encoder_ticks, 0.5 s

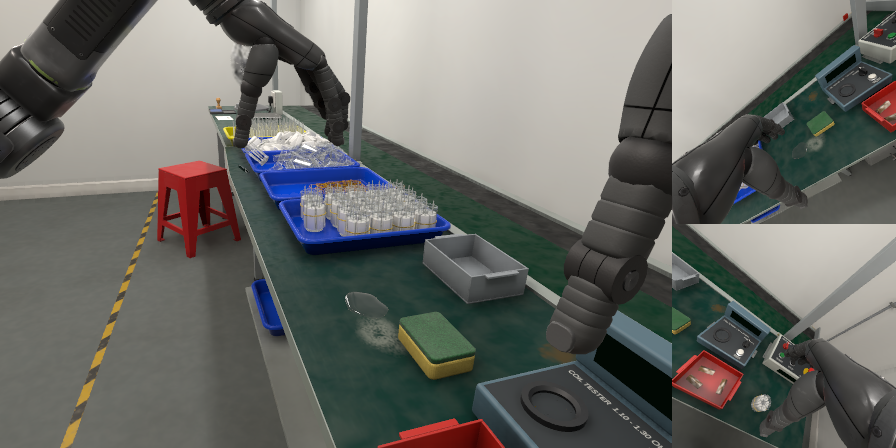R joints 126 13 -82 94 79 -96 79, 502 30 301, 0 0 -100, 100 0 0, 96, tips 15 -12 123, 21 106 124, 4 106 125, -13 107 122, -28 104 102. L joints 86 81 -34 109 85 -96 24, 437 428 287, 0 0 -100, -100 0 0, 94, tips 15 8 124, 21 -100 125, 4 -101 125, -12 -102 122, -28 -102 104. Torso joints 168. Camera 326 -62 382, 30 88 -37, 95 -31 3
3482,2199,1118,3117,2947,954,2950,96,15,-12,123,21,106,124,4,106,125,-13,107,122,-28,104,102,3025,2974,1660,3290,3016,951,2321,94,15,8,124,21,-100,125,4,-101,125,-12,-102,122,-28,-102,104,168

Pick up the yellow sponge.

3482,2199,1118,3117,2947,953,2950,96,15,-12,123,21,106,124,4,106,125,-13,107,122,-28,104,102,2952,2836,1585,3235,2853,1050,2360,80,15,4,124,21,-97,125,4,-97,125,-12,-98,122,-28,-98,105,168
